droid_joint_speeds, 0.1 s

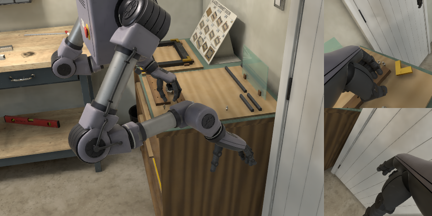R joints -42 14 136 0 -58 8, 257 -317 93, -1 -10 -100, 100 5 -2, 96, tips 15 -12 123, 26 105 124, 5 106 125, -16 106 122, -40 102 103. L joints -40 9 136 41 -59 -34, 249 179 81, 5 -25 -97, -81 56 -19, 25, tips 15 -27 125, 22 -67 125, 5 -67 125, -11 -40 66, -27 -38 60. Torso joints 598. Base. Camera -238 -1110 843, 28 81 -51, 94 -35 -4

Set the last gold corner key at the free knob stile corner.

[-0.02, 0.02, 0.00, 0.00, 0.01, 0.02, 0.00, 0.000, 0.000, 0.000, 0.000, 0.000, 0.000, 0.000, 0.000, 0.000, 0.000, 0.000, 0.000, 0.000, 0.000, 0.000, 0.22, -0.50, -0.12, 0.10, -0.68, -0.74, 0.73, 0.000, 0.000, 0.000, 0.000, 0.000, 0.000, 0.000, 0.000, 0.000, 0.000, 0.000, 0.000, 0.000, 0.000, 0.000, 0.000, 0.000, 0.000, 0.00]
